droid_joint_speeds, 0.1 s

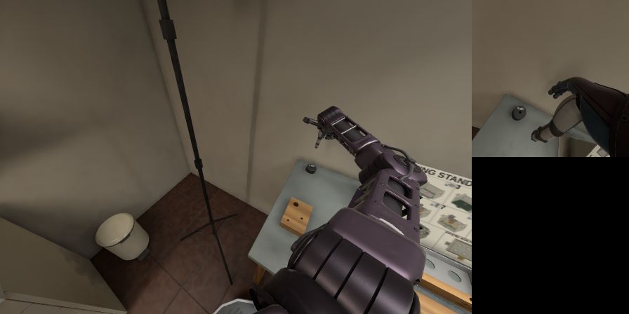R joints -12 80 20 65 -138 69 -119, 335 -725 266, 3 -8 -100, 13 -99 8, 71, tips 13 -2 104, 20 81 105, 5 82 105, -8 34 55, -18 33 50. Torso joints 820. Base. Head -38 42. Camera 115 -56 698, 58 -46 -67, -62 -79 0

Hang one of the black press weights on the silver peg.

[0.76, -0.21, -1.07, -0.23, -0.33, -0.07, 0.53, 0.11, 0.000, 0.000, 0.000, 0.000, 0.000, 0.000, 0.000, 0.000, 0.000, 0.000, 0.000, 0.000, 0.000, 0.000, 0.000, 0.000, 0.000, 0.000, 0.00, 0.00, 0.00]
